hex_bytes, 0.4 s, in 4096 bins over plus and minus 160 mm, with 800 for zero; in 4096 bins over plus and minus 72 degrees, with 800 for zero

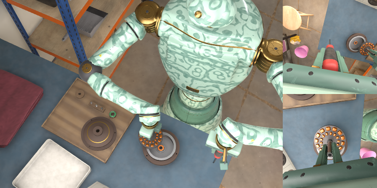R -14 1406 503, 0 100 0, 39 0 92, 14. L 233 1223 360, 0 100 0, -92 0 40, 29. Base. Camera 1545, -3 90 44, 100 4 0

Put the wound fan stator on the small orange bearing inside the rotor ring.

5C677A900800800800FFF8017FC801800800800D47800800800
